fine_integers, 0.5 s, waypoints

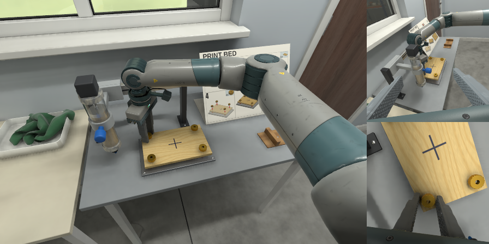R 612 1 56, 0 1 -100, -86 52 0, 36. L 402 311 391, 37 -82 -44, -91 -41 0, 110. Base. Head -14 44. Camera 134 -17 571, 70 -17 -70, -24 -97 0
61168,113,5602,-15435,27286,50,3582,40221,31142,39077,19046,-12277,11859,11000,0,0,0,-2429,7666

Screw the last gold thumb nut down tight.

61187,98,5557,-12542,28762,32,0,40274,31075,39078,19141,-12252,11879,11000,-82,36,5,-2345,7640
